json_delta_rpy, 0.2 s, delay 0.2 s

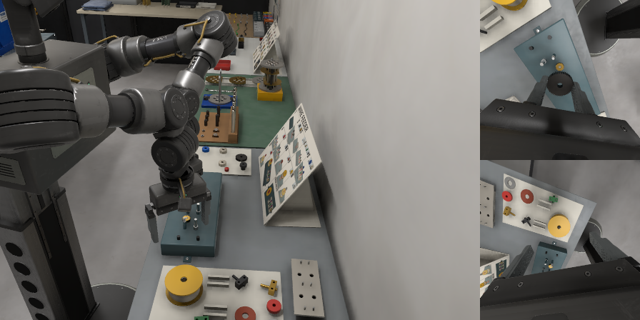R 491 -170 1123, 0 0 -100, -71 -71 0, 110. L 397 80 1021, 0 0 -100, -90 44 0, 46. Camera 752 -735 1705, -19 82 -54, 97 25 4

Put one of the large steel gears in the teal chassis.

{"right": {"position": {"x": 0.0, "y": -0.1, "z": 0.0}}, "left": {"position": {"x": 1.2, "y": -7.6, "z": -16.7}, "grip": 0.37}}
